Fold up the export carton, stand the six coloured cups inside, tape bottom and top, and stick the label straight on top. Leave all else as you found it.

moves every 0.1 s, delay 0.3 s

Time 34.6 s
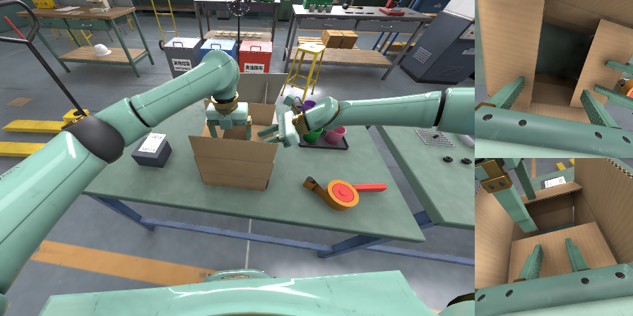C552 R518601347418556512514499599041e607535296 L496599341505600499599495487100e435556302 E497552

R544488500501500504500
R538486507500499504500
R523484524500499504500
R508483538500500504500
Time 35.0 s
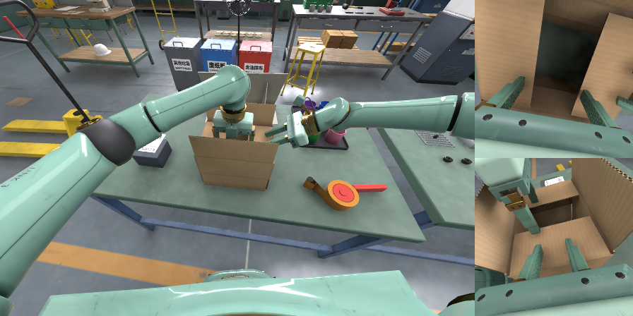C552 R529598346417554513514499599041e616536289 L496602341499600500599501487100e437556302 E497552

R500483544501500504500
R498484541501500503500
R490490528
R481498513500501501500
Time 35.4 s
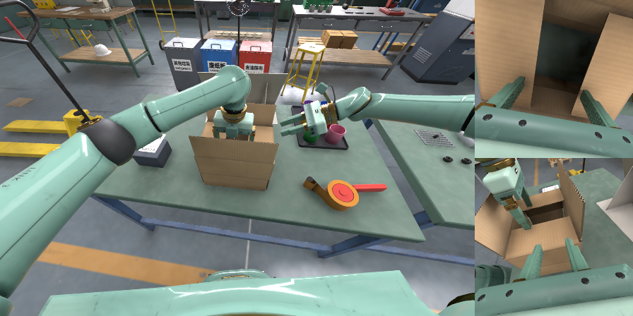C552 R537591358413549512514500599041e611538293 L497602341499600500599501487100e437556302 E497552

R477502505
R476503503
R476502502
R478501502
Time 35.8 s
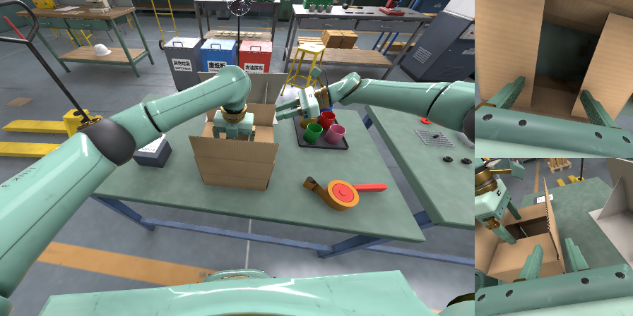C552 R533588368412546512514500599041e604539298 L497602341499600500599501487100e437556302 E497552

R487500501
hold
R500500500
hold
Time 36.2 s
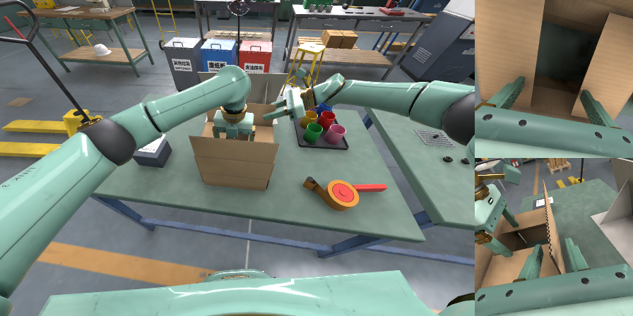C552 R523589370412546512514500599041e599540301 L497602341499600500599501487100e437556302 E497552

hold
hold
R500499499500500500460
hold
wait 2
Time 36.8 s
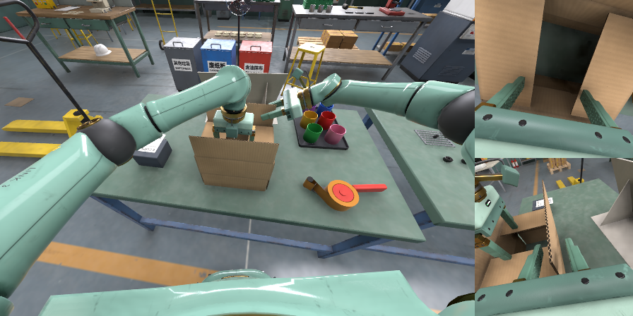C552 R522590370412546513514500599041e599540302 L497602341499600500599501487100e437556302 E497552

R500500498504500499500
R499500495512500498500
R499501492517501498500
R499502492518501497500
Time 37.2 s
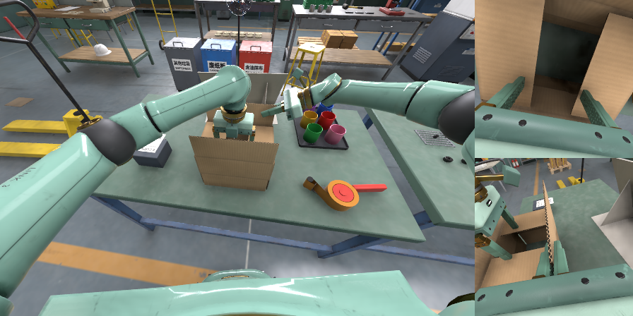C552 R522589370412546512514500599003e599540302 L497602341499600500599501487100e437556302 E497552

R500503493518500497500
R500503493518500497500
R500504492519501497500
R500505493519501497500
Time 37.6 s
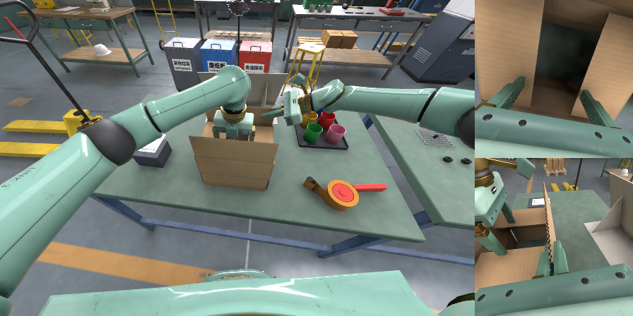C552 R521590367414544524513474596003e607541297 L497602341499600500599501487099e437556302 E497552

R499505493519500497500
R499506494519500497500
R500506494519500497500 L499489501503500499470
R500507494519501498500 L499467503509500498500
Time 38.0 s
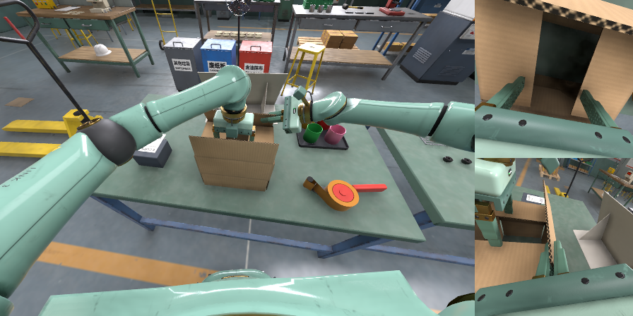C552 R521591363415539536512448584003e612546292 L497602341499600500599501487099e437556302 E497552

R499507494519501498500 L499451503513500498500
R499507494519500498500 L499445503514500498500e489472504
R499507495518500498500 L497453494515499498500e484477501
R499508496519500498500 L494467478515500498500e476483498
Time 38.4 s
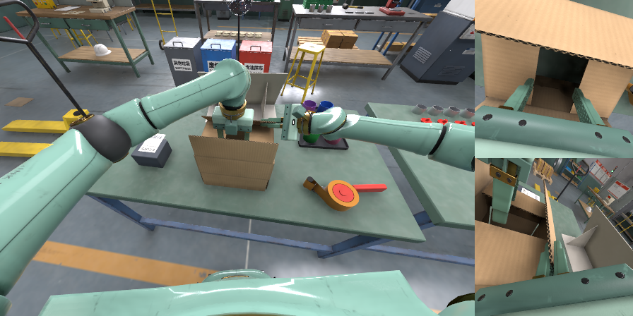C552 R521594361417530546510425566003e616556286 L496593342501600509599500487069e433549303 E497552

R499508496519500498500 L491480464515500498500e472487496
R499508496519500498500 L489491456515500498500e474489495
R500507497515500498500 L490508461511500499500e480500495
R501504499 L492530474506500500500e488519495
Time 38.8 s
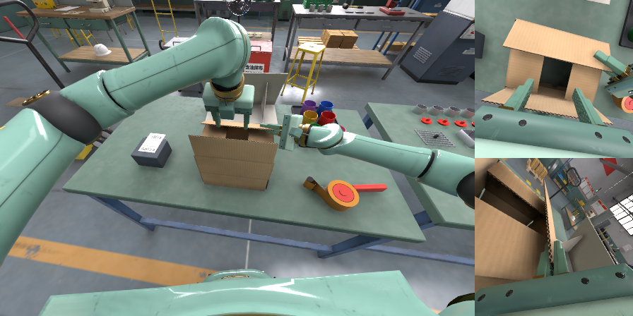C552 R521596359417519553506410542003e615570279 L495575336504594532599500487069e423541302 E497552

L497532493503500500500
L501515511
L503502521
L503502524
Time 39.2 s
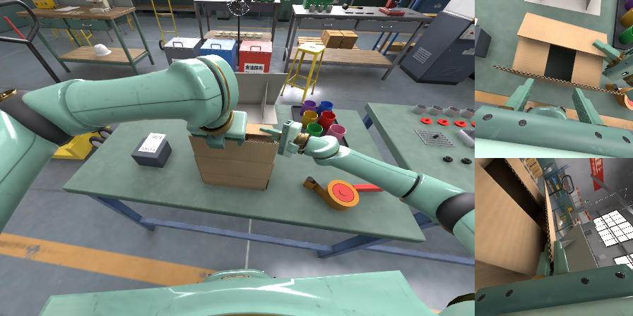C552 R521598358418512556504404527003e613578275 L491581322506588547599501487069e417547300 E497552

L503505525
L503508525
L504512524e508517499
L503514520e508518499
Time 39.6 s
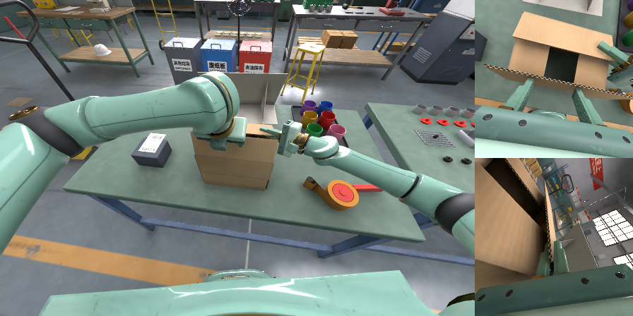C552 R521599359418512557504404527003e613578275 L492584331506588546599501487069e419550300 E497552

L503516516
L502516513
L502516510
L502516508
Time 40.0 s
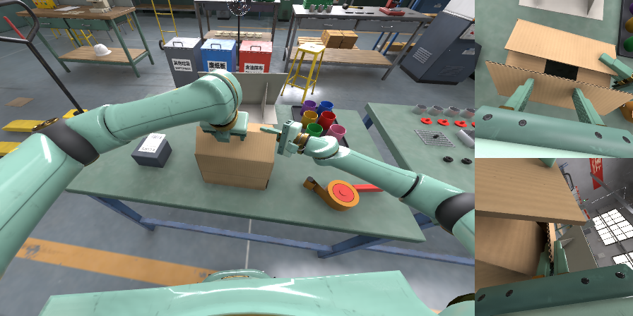C552 R521598359419512557504404527003e613578275 L494588339506589546599501487069e421555300 E497552

R498498498496498501500 L501509504
R498495499487498503500 L500496498
R498492500482498503500 L499487493
R498492501480498503500 L498485490
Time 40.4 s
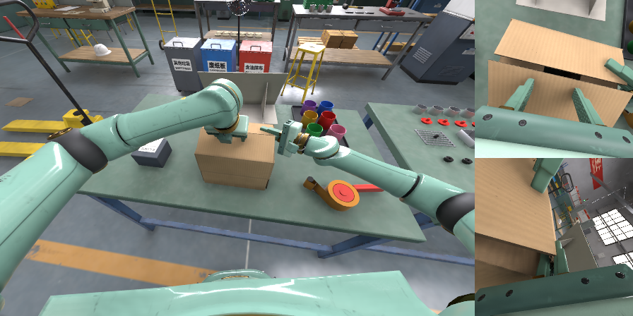C552 R521598359419512557505404528003e614576276 L494595344506588547599500487069e423560299 E497552

R499492503480499503500 L498485488
R500493504480499503500 L498486486
R501493505480500503500 L498488484
R501494506480500503500 L498489482
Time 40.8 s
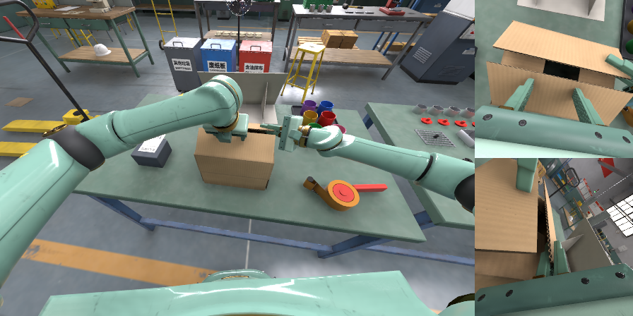C552 R521595360418522552508413549003e616564282 L494590342506588547599500487069e422557299 E497552

R501495505485500502523 L498491483
R500498502493500501500 L498495486
R509497500 L499490490
R525495496 L500480494
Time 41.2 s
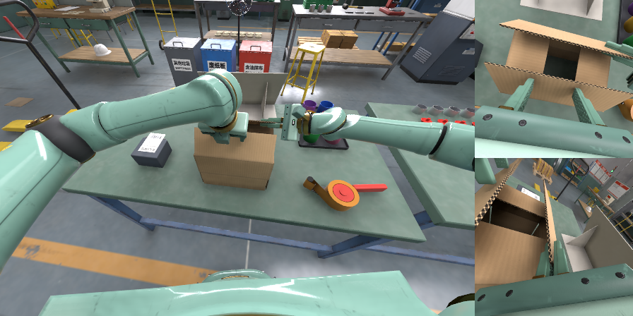C552 R521592362416534542510433574003e614550289 L493585335506588547599501487069e420552300 E497552

R537493494 L501473497e501480502
R539493494 L501472499e502481502
R529495496 L500479500
R513498499 L499491500
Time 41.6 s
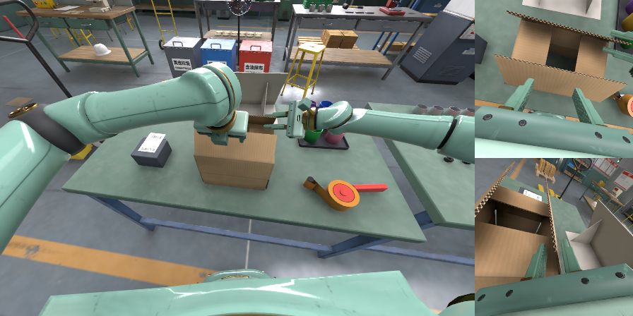C552 R527591361416536540511439578026e617547287 L493579330506588547599501487069e419546300 E497552

hold
R499500500
hold
B500498499
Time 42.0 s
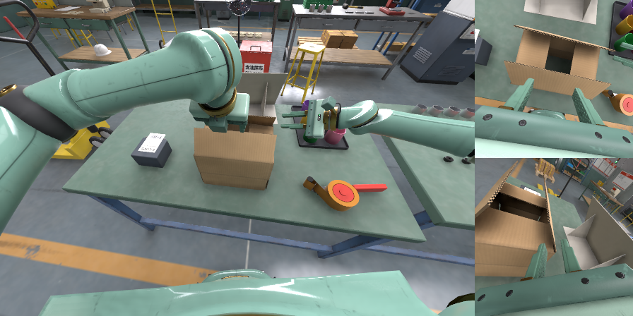C552 R539589360416536540511438578026e622547280 L493571330506588547599501487069e419540301 E497552

B500494495
B501487491
B501480486
B501474481
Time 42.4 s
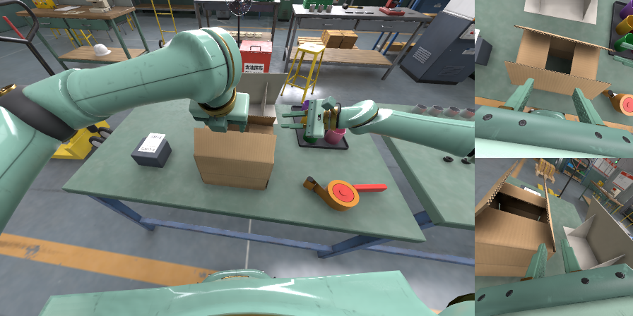C552 R539590360416536540511438578026e623547281 L493571330506588547599501487069e420540301 E497552

B501469477
B501463473
B501458470
B501453466
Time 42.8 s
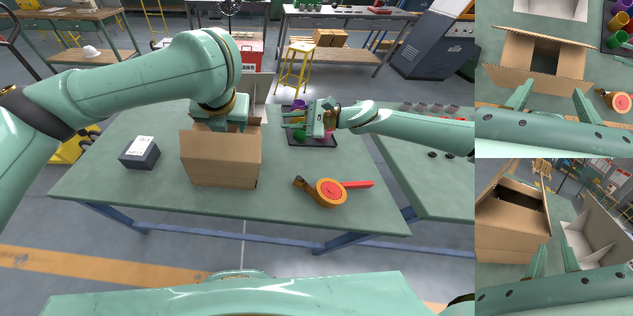C552 R539590360416536540511438578026e625547279 L493571330506588547599500487069e422540302 E497552

B501449463
B501446461
B501444460
B501443459
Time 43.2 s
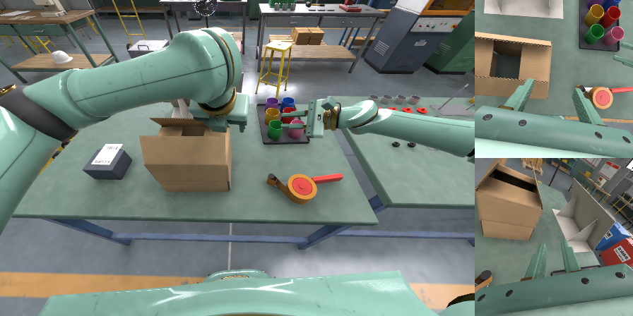C552 R539590360416536540511438578026e623547280 L493571330506588547599500487069e420540301 E497552

B501443458
B501444459
B501444460
B501446462
